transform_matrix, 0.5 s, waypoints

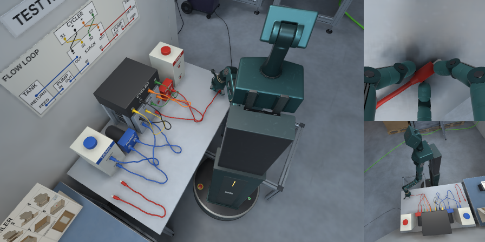R 446 175 840, 20 -8 -98, 12 -99 11, 29, tips 0 -22 152, 20 12 151, -19 11 152. Base. Camera -508 115 2055, 47 18 -86, 25 -97 -6
matrix: 0.973 0.115 0.198 0.446 0.134 -0.988 -0.083 0.175 0.186 0.108 -0.977 0.840; gripper: 0.029; thumb: 0.000 -0.022 0.152; index: 0.020 0.012 0.151; middle: -0.019 0.011 0.152
base: 0.000 0.000 0.000

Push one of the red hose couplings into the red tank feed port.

matrix: 0.969 0.111 0.220 0.442 0.135 -0.986 -0.098 0.177 0.206 0.125 -0.971 0.834; gripper: 0.022; thumb: 0.000 -0.016 0.152; index: 0.023 0.013 0.152; middle: -0.013 0.008 0.152
base: 0.001 0.000 0.000
